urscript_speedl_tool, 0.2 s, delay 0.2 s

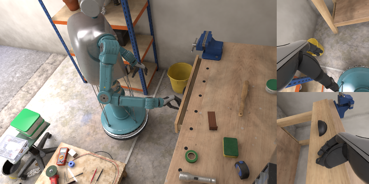R 60 1199 842, 60 77 -23, 66 -31 68, 7, tips 15 35 125, 21 58 126, 4 57 125. L -210 1251 1231, -26 96 -11, -88 -28 -38, 96, tips 15 12 123, 21 -106 124, 4 -106 125. Camera 1960, -13 76 64, 98 17 0

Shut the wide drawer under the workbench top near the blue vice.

speedl(in_tool([-0.073, 0.047, 0.116, -0.17, -0.26, 0.51]), a=5) # right
rq_move(224) # right
set_thumb([0.000, 0.000, 0.000]) # right
set_index([0.000, 0.000, 0.000]) # right
set_middle([0.001, 0.008, 0.002]) # right
speedl(in_tool([0.000, 0.000, 0.000, 0.00, 0.00, 0.00]), a=5) # left
rq_move(0) # left
set_thumb([0.000, 0.000, 0.000]) # left
set_index([0.000, 0.000, 0.000]) # left
set_middle([0.000, 0.000, 0.000]) # left
